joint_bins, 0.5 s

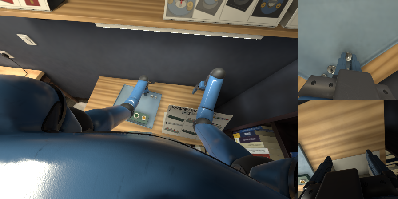R joints 7 26 88 0 -114 -7, 575 -277 211, 0 0 -100, 0 -100 0, 94. L joints -4 23 59 0 -82 127, 568 179 29, 0 0 -100, 84 54 0, 16. Torso joints 806. Base. Camera 92 15 892, 44 11 -89, 25 -97 0

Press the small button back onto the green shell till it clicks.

128 128 128 128 128 128 255 128 128 128 128 128 128 0 128 128 128 128
